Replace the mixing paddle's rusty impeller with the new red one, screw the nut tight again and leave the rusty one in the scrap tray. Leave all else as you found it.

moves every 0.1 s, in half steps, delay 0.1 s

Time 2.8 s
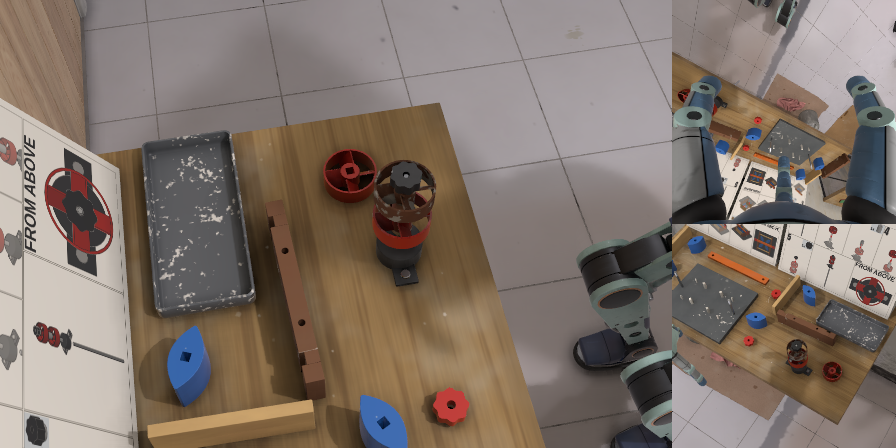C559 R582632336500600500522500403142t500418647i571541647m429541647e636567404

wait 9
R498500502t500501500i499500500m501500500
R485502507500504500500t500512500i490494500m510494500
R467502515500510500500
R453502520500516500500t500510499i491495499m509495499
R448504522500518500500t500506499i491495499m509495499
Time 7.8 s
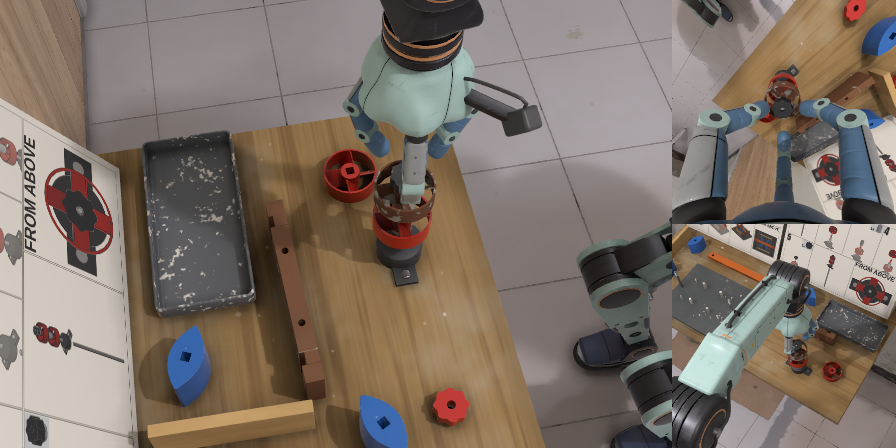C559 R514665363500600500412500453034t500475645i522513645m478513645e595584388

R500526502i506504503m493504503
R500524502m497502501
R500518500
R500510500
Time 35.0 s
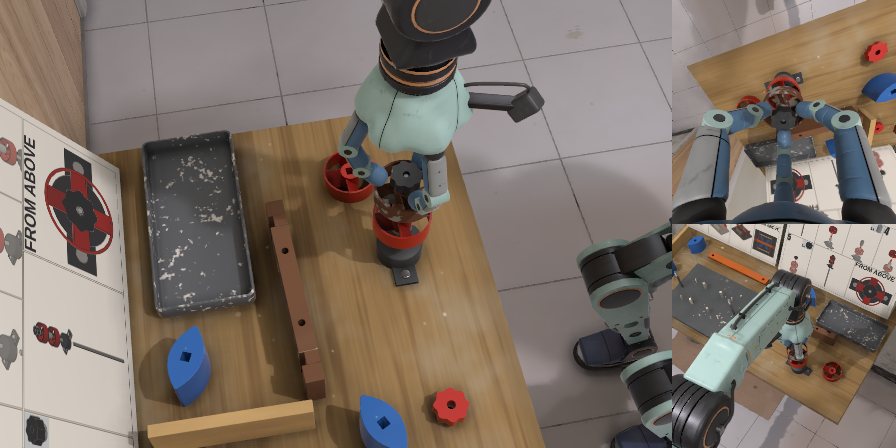C559 R513672363500600500437500423032t500475646i521512647m479512646e593585387

R500500502500562500500
R500500500500562500500
R500500498500562500500
R502500500500560500500
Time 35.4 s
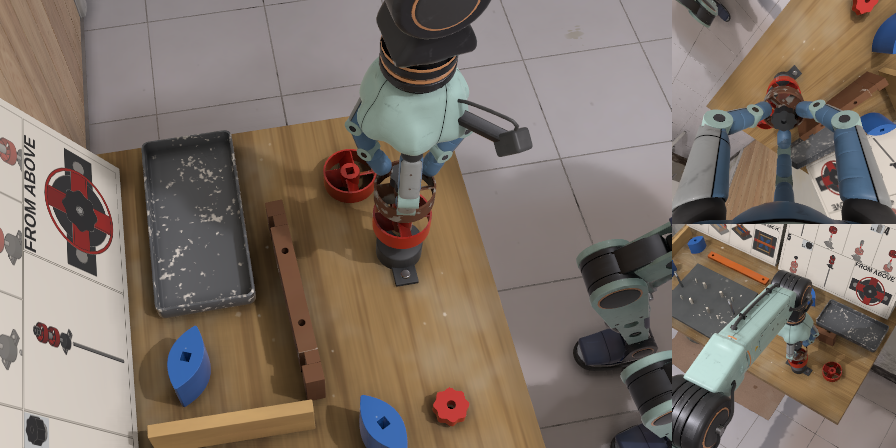C559 R513672364500600500408500460032t500475646i521512647m479512646e594585388

R502500500500560500500
R500500500500562500500
R498500500500562500500
R500500500500552500500
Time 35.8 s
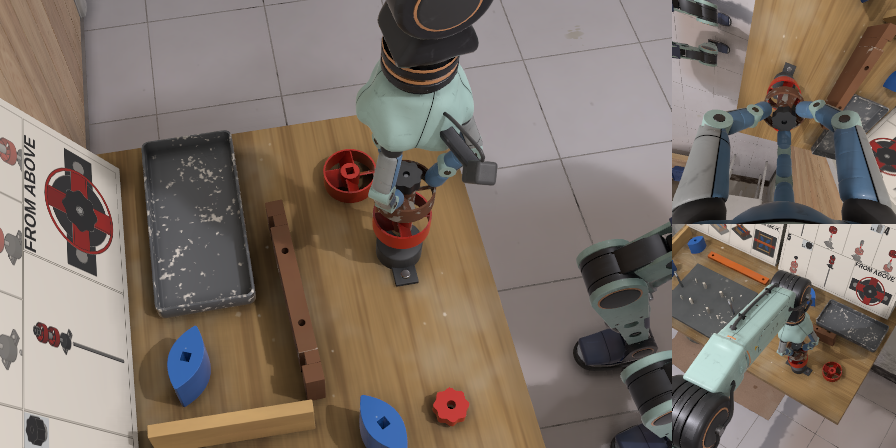C559 R513672364500600500400500505032t500475646i521512647m479512646e594585388

R500500500500528500500
hold
hold
hold
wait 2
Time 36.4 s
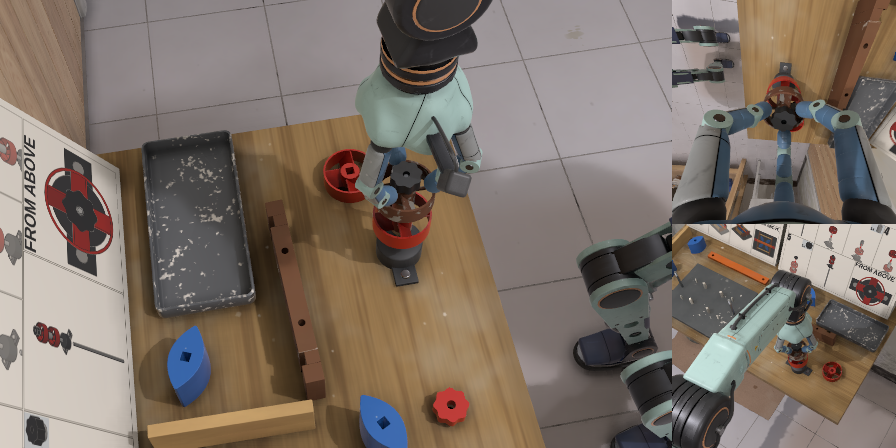C559 R513672364500600500403500522032t500475646i521512647m479512646e594585388

hold
Rt500505500i495497500m504498500
hold
Rt500505500i495497499m504497500
Rt500501500i498499499m500499500
Rt500503498i494497497m504497498
Rt500506497i490494495m509495496
hold
R502500502
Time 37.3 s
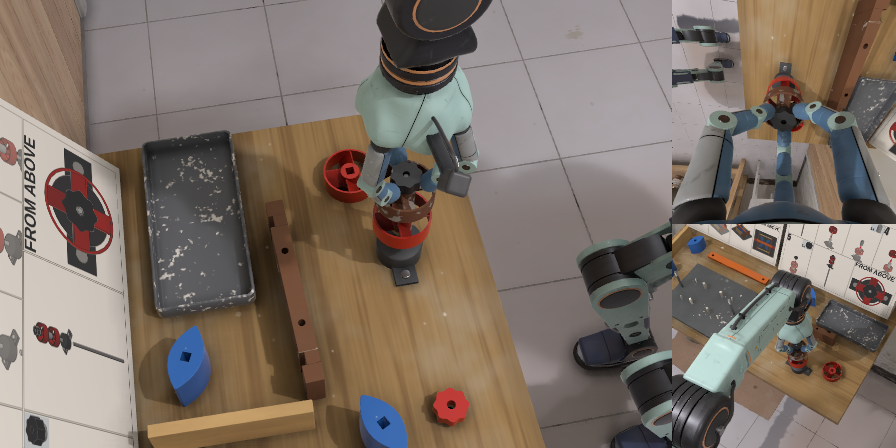C559 R513672364500600500403500522024t500480646i517510647m482511646e594585388

Rt500506498
hold
R500500500
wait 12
R500500500500488500500
R502500500500458500500
R502500500500432500500
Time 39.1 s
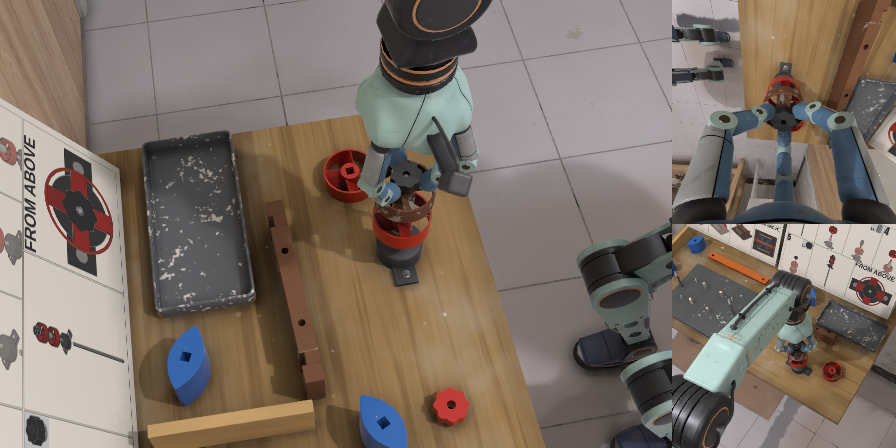C559 R513672364500600500402500519024t500480646i517510647m482510646e594585388

R500500500500422500500
R500500500500422500500
R500500500500420500500
R500500500500420500500
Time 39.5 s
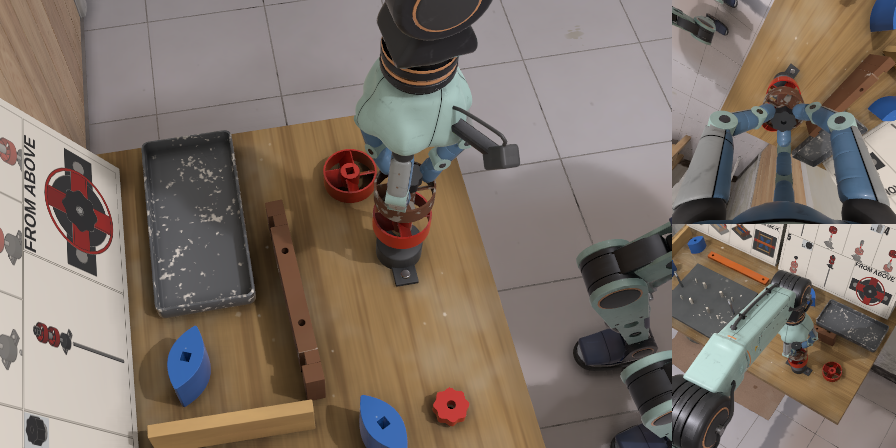C559 R513672364500600500406500465024t500480646i517510646m482510646e594585388

R502500500500420500500
R502500500500422500500
R500500500500420500500
R500500500500420500500
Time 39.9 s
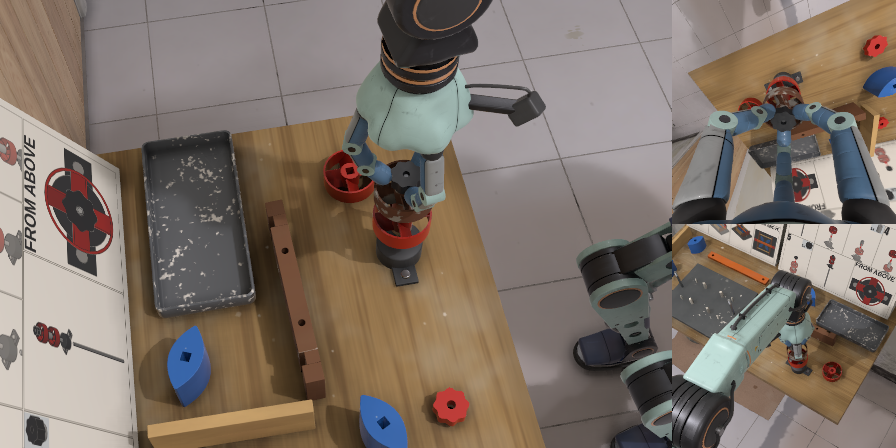C559 R514672364500600500442499418024t500480646i516511646m482510646e594585388

R500500500500420500500
R500500500500420500500
R500500500502420500500i493493496m509497496
R500500500502422500500
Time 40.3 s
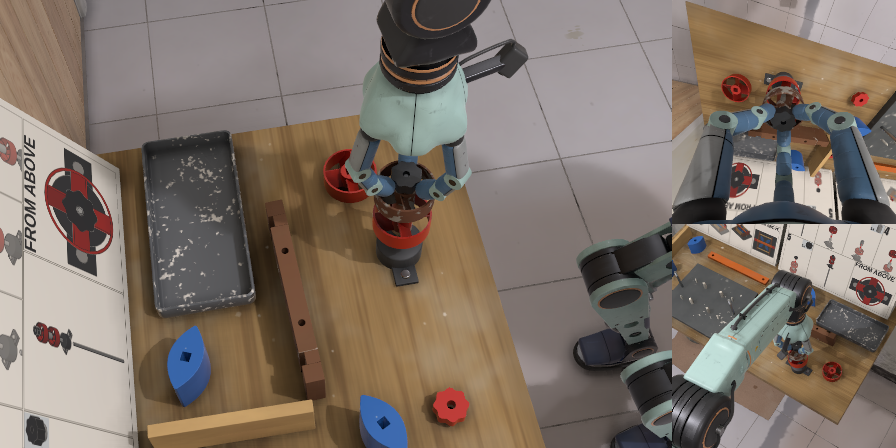C559 R514672364500600499499499400024t500480646i516510646m482510646e594585388

R502500500500422500500
R502498500500420500500
R500498500500420500500
R500500500500422500500
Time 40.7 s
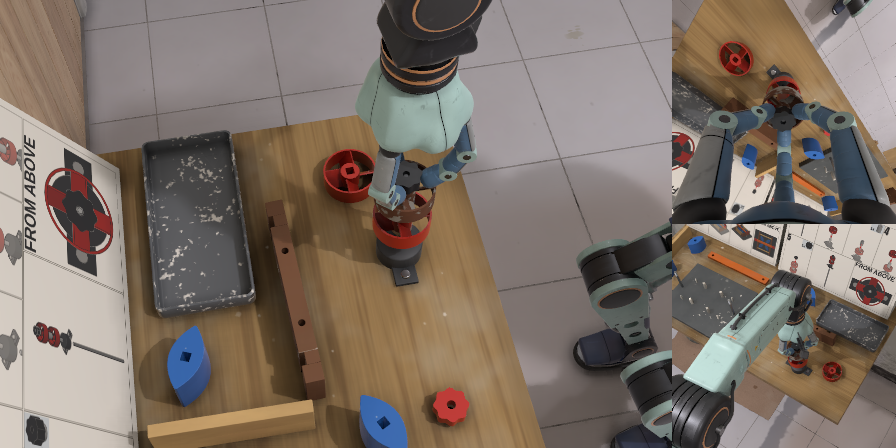C559 R514672364500600500555500417024t500480646i517510646m483510646e594585387

R500500502500420500500
R500498502500420500500
R500500500500432500500
R500500500500464500500
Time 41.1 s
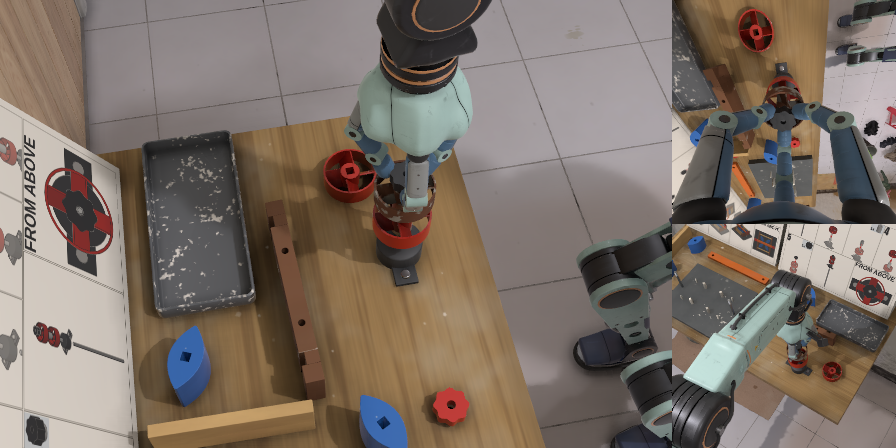C559 R514672364500600500592500462024t500480646i517510646m483511646e594585388

R502500500500490500500
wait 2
R500500500i492495496m507496497
R500498500
hold
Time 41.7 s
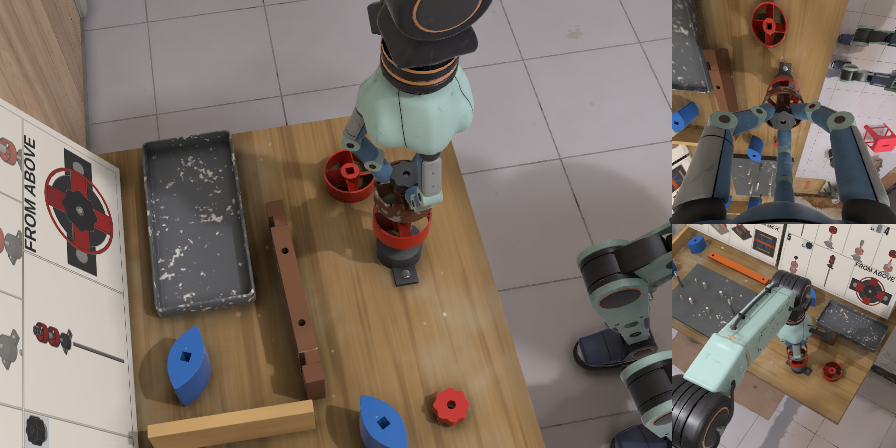C559 R514672364500600500597500477024t500480646i517509646m483510646e594585387

hold
R500496500
hold
R500500500
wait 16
R500500500t500503499i496498498m504498498
Rt500499500i499500500m501500500
Rt500498500i502501500m498501500
Rt500497500i503501500m497502500
hold
Ri502501500m499501500
Rm499500500
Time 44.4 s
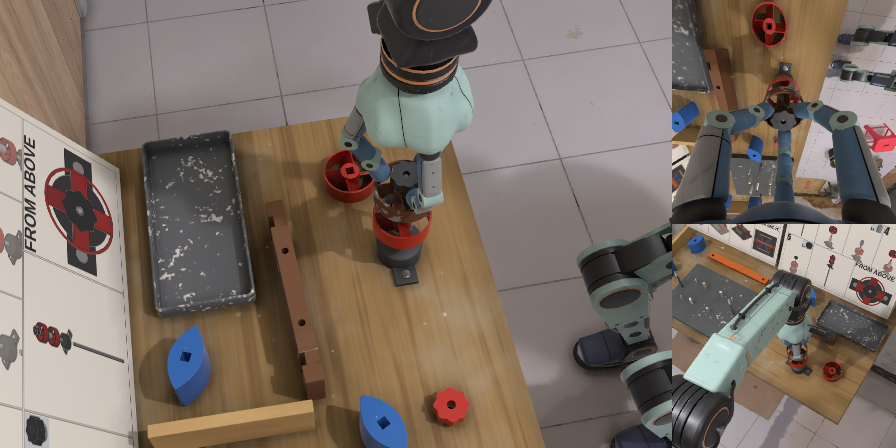C559 R513672364500600500597500477031t500476647i520511647m480512646e594585387

Ri501501500
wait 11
R500498500
hold
R500500500
hold
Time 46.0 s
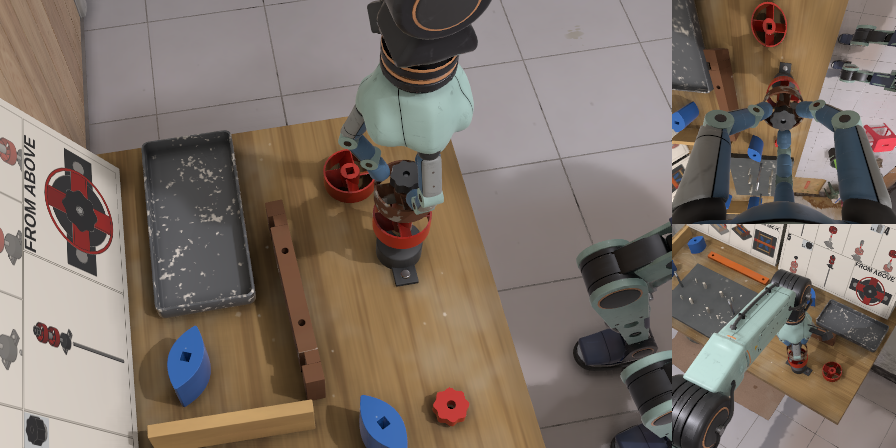C559 R513671364500600500597500477032t500476647i521512647m479512646e594585387

hold
R500500500500504500500
R500500500500526500500
R500500500500550500500
R500500500500560500500
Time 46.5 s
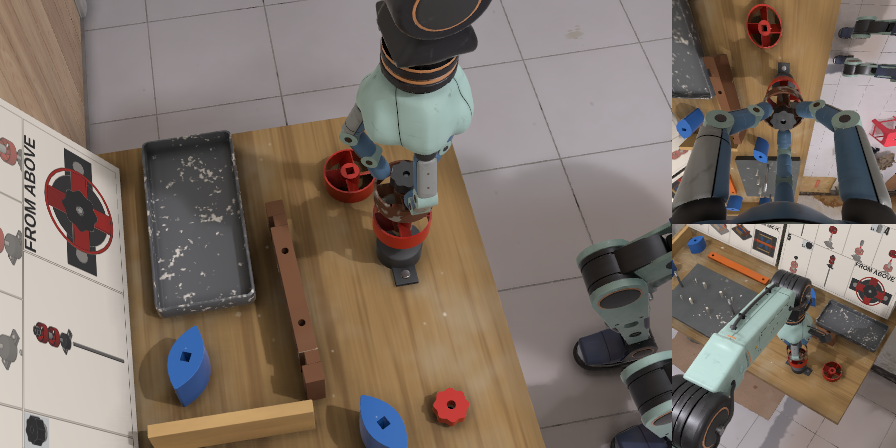C559 R514671364500600500593500464032t500476647i521512647m479512646e594585387

R500500500500560500500
R500500500500562500500
R500500500500562500500
R498500500500562500500
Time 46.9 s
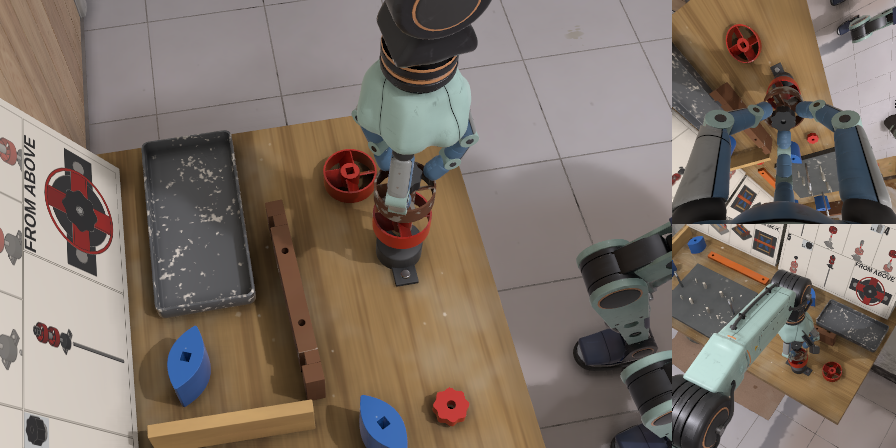C559 R514671364500600500567500426032t500476647i521512647m479512646e594585388

R498500500500560500500
R500500500500560500500
R500500500500562500500
R500500500500562500500
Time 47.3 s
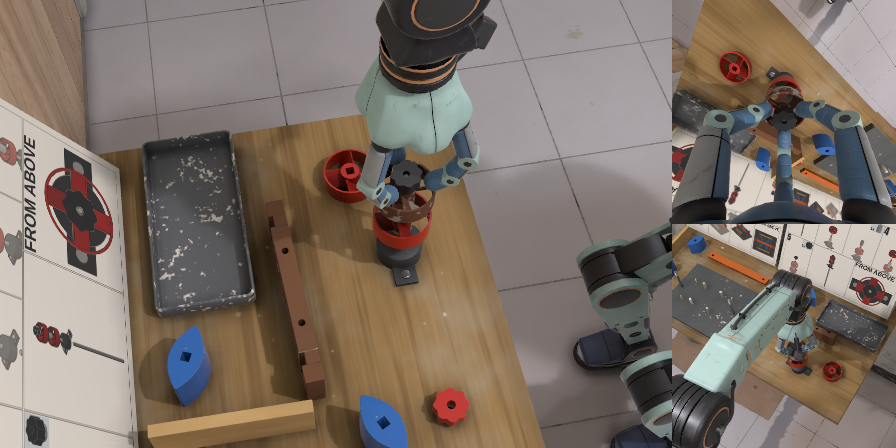C559 R513671364500600500528500404032t500476647i521512647m479512646e594585388

R500500500500562500500
R500500498500562500500
R500500498500562500500
R500500500500560500500
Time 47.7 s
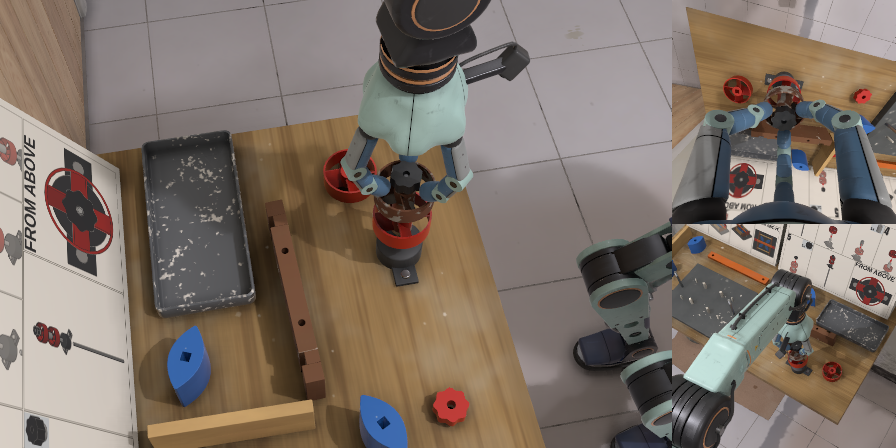C559 R513671364500600500481500402032t500476647i521512647m479512646e594585387

R502500500500560500500
R502500500500562500500
R500500500500562500500
R500500502500562500500
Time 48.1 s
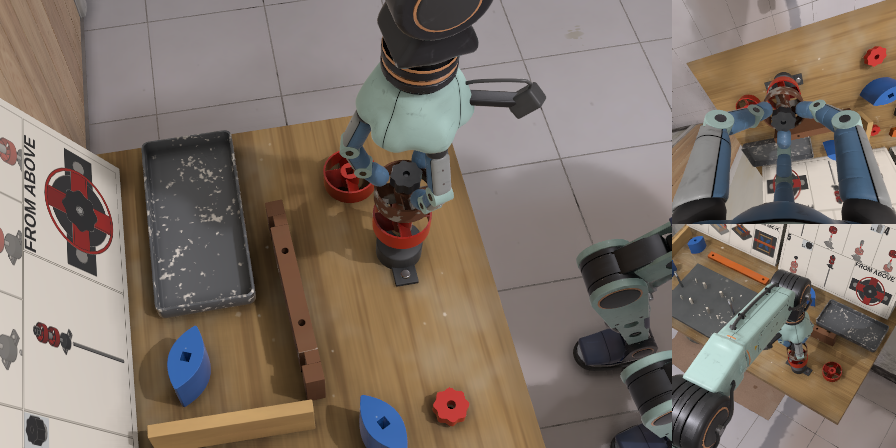C559 R514671364500600500439500421032t500476647i521512647m479512646e594585387

R500500502498562500500
R500500500498562500500
R500500500500562500500
R500500500500560500500
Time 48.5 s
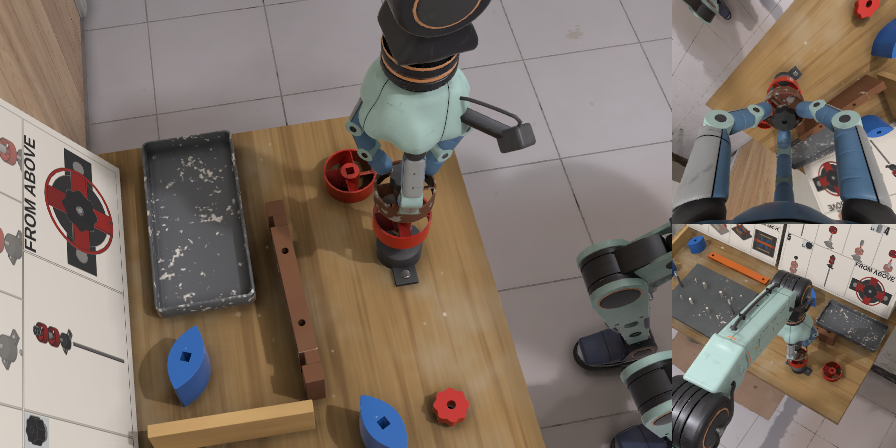C559 R514671364500600500410500457032t500476647i521512647m479512646e594585388

R500500500500560500500
R500500500500562500500
R498500498500562500500
R498500500500556500500
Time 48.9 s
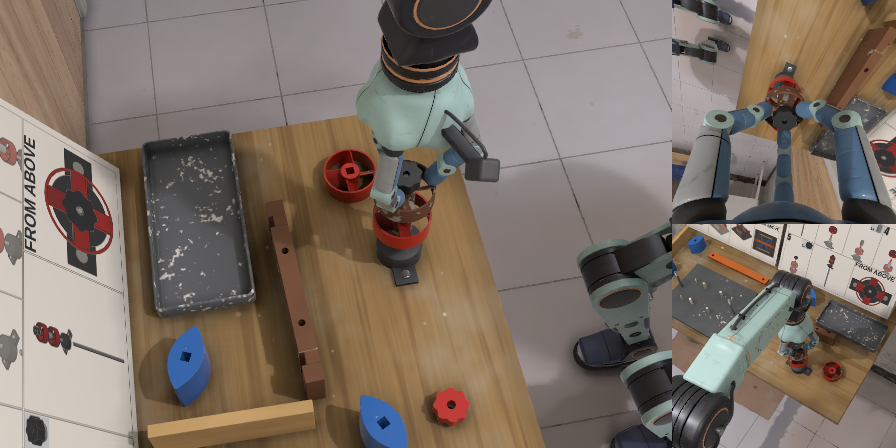C559 R513671364500600500400500502032t500476647i521512647m479512646e594585388

R500500500500536500500
hold
hold
hold
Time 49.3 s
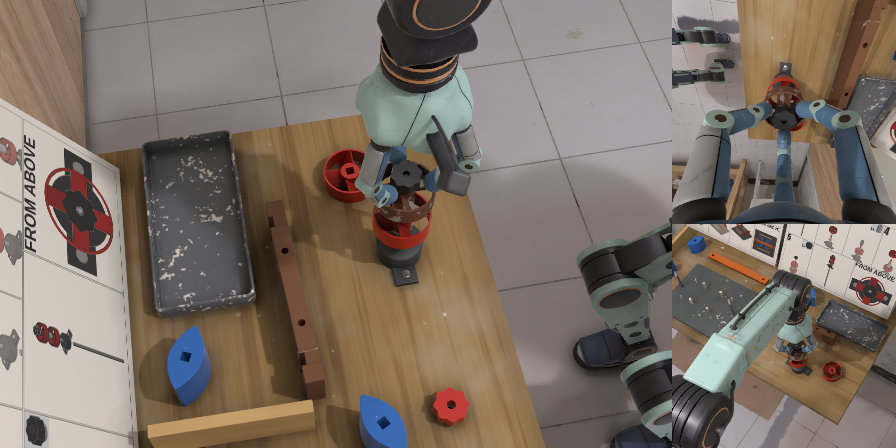C559 R513671364500600500403500523032t500476647i521512647m479512646e594585388

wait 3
Rt500505500i495497500m504498500
hold
Rt500505500i495497500m504498500
Rt500501499i498499499m501499499
Rt500504498i494497497m505497498
Rt500507497i491495495m508495496
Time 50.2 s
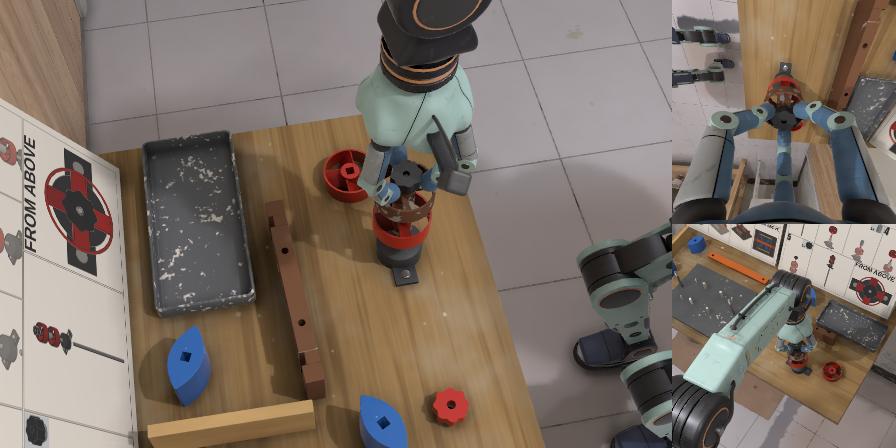C559 R513671364500600500403500523025t500480647i518510647m482511647e594585388

hold
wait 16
R502500502500482500500
R502500502500450500500
R500500500500430500500
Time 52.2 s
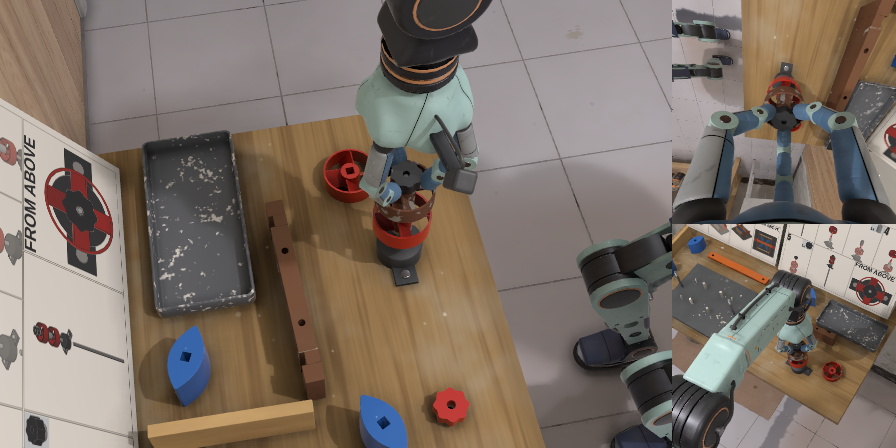C559 R513671364500600500401500512024t500481646i517511646m482511646e594585388

R500500500500422500500
R500500500500420500500
R500500500500420500500
R500500500500420500500
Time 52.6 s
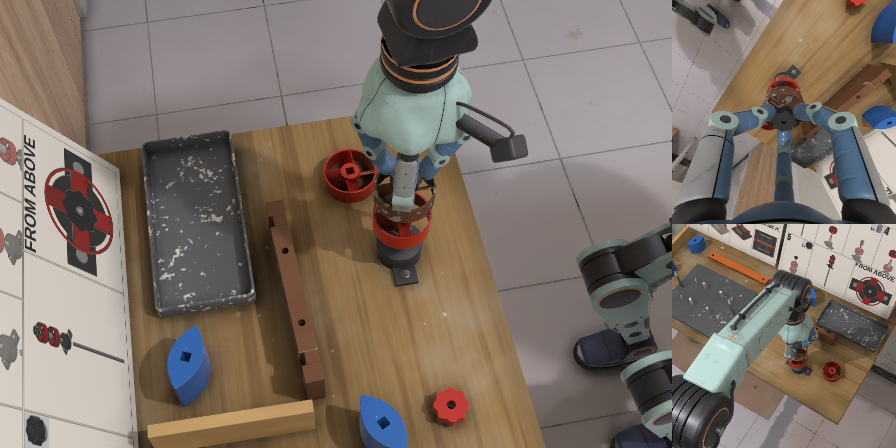C559 R513671364500600500411500455024t500481646i517511646m482510646e594585388

R500500500500422500500
R500500500500420500500
R500498500500420500500
R500498500500422500500i493493496m508497496
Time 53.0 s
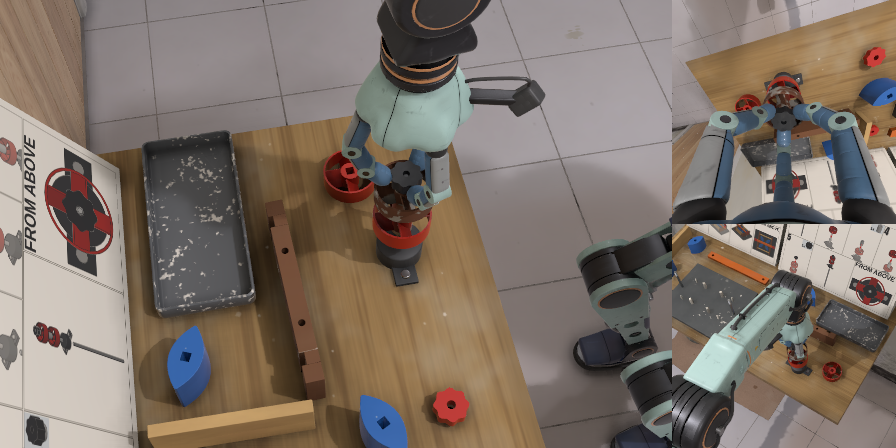C559 R514671364500600499451500413024t500481646i517511646m482510646e594585388

R500500500500420500500
R500500502500420500500
R500498502500420500500
R500498500500420500500
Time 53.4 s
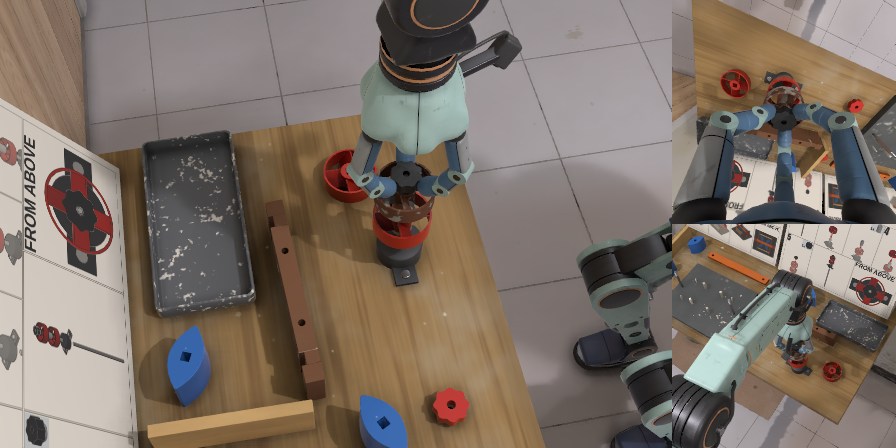C559 R514671364500600500509500400024t500481646i517510646m482511646e594585388

R500500500500422500500
R500498500500422500500
R500498500500420502500
R500500500500420502500
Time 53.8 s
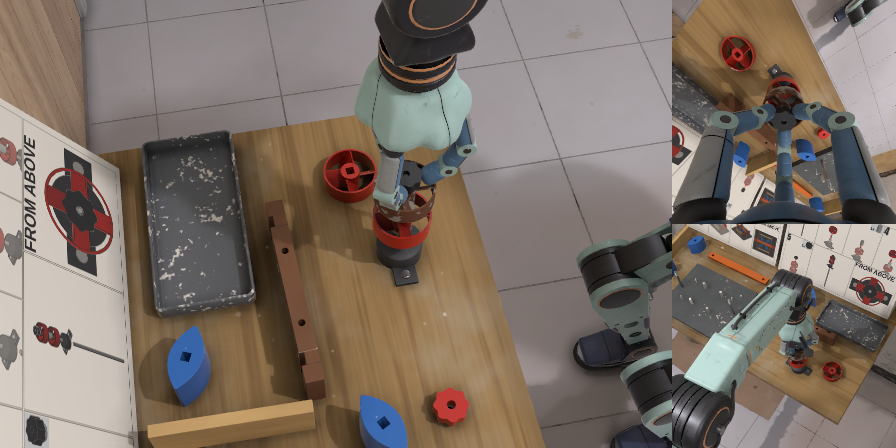C559 R513671364501600500563500422024t500481646i517510646m482511646e593585388

R500498500500420500500
R500498500500422500500
R500500502500440500500
R500498500500470500500
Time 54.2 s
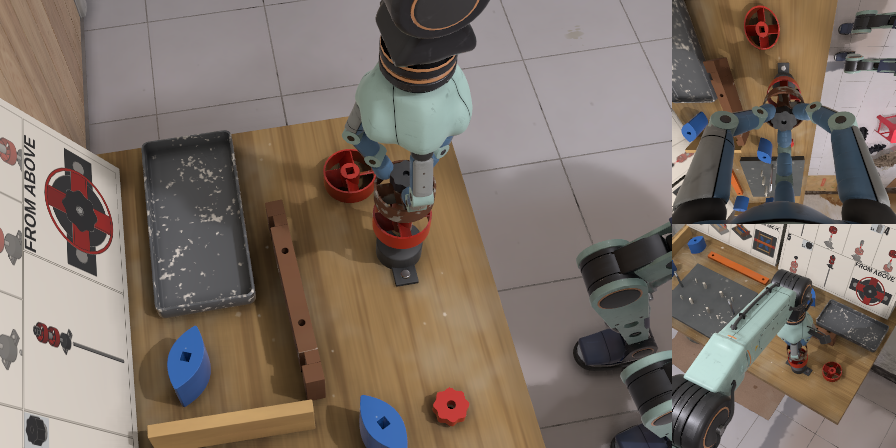C559 R513671364500600500595500470024t500480646i517510646m482511646e594585388

R500498500
hold
hold
R500500500500500500500
R500498500
hold
hold
R500496500
hold
R500500500
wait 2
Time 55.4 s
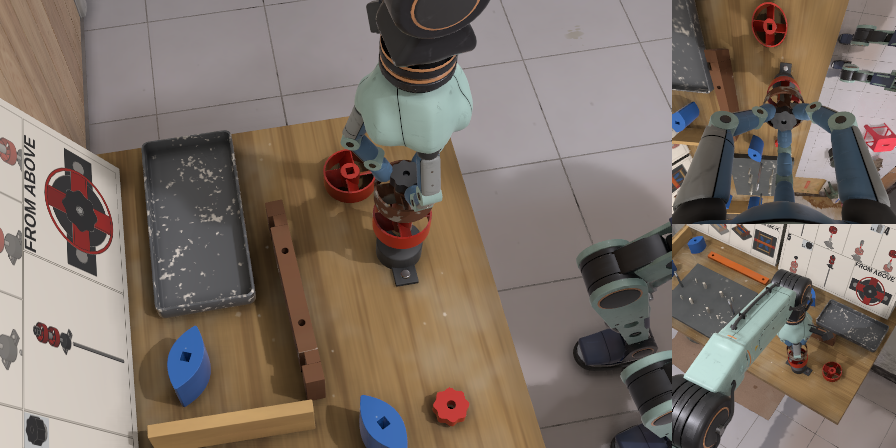C559 R513671364500600500597500477025t500480647i518511647m482511646e594585388

hold
Ri492494496m507496497
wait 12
R500500500t500503499i496497499m504497499
Rt500499500i499500500m501500500
Rt500498500i502501500m498501500
Rt500497500i503501500m497502500
hold
Rt500498500m499500500
hold
Rt500499500
hold
hold
hold
